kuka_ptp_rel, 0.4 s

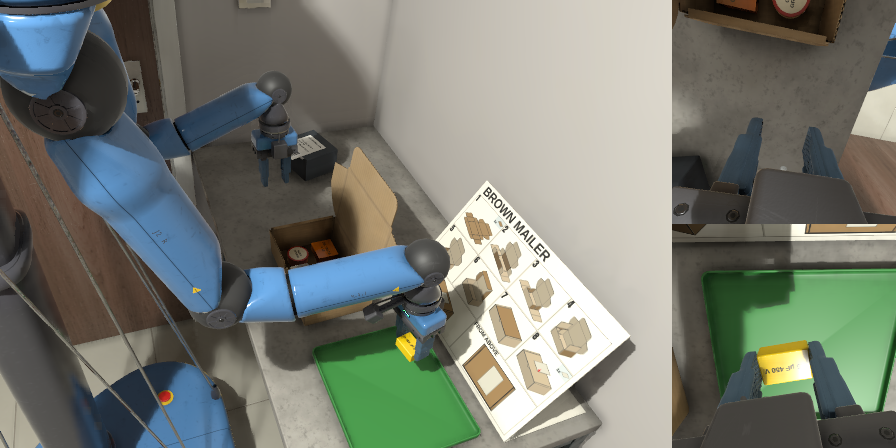R joints 8 15 86 2 -95 -18, 549 -275 911, 11 1 -99, 18 -98 0, 46. L joints 3 0 112 4 -112 -90, 425 221 950, 0 -7 -100, -100 -3 0, 40. Torso joints 787. Base. Camera 135 -760 1726, 32 68 -66, 93 -35 9

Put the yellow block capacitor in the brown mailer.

R: PTP_REL {A1 -13.29, A2 -8.22, A3 12.35, A4 -1.82, A5 -3.94, A6 18.03}
R: GRIP(36.4)
L: PTP_REL {A1 0.05, A2 0.08, A3 -0.15, A4 0.02, A5 0.03, A6 -0.04}
